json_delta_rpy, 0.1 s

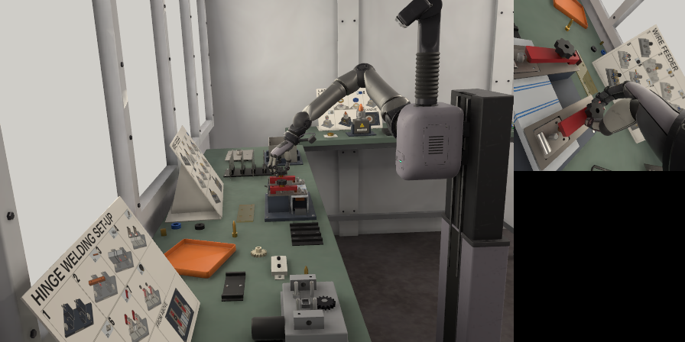R 483 -249 964, 0 0 -100, 93 38 0, 25, tips 11 20 104, 20 57 105, 5 57 105, -8 34 50. Base. Camera 508 1406 1403, 4 -97 -25, -100 -2 -5

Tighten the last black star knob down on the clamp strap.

{"arm": {"position": {"x": -0.8, "y": -0.3, "z": 0.1}, "rotation": {"roll": 0.1, "pitch": -0.2, "yaw": -3.8}, "grip": 0.12}}
